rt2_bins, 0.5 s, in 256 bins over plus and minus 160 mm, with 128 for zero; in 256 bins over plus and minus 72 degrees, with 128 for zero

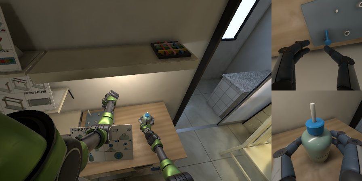R 642 129 90, 94 17 -31, 18 -98 1, 69, tips 0 -44 145, 12 42 146, -12 43 146. L 603 489 97, 10 4 -99, -22 97 1, 37, tips 0 27 145, 12 -27 147, -12 -26 146. Base. Camera 110 31 970, 66 25 -71, 36 -93 0

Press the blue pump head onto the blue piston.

0 128 128 128 128 128 128 144 128 128 128 128 128 128 128 128 128 126 146 116 129 127 135 180 128 128 128 128 128 128 128 128 128 128 128 128
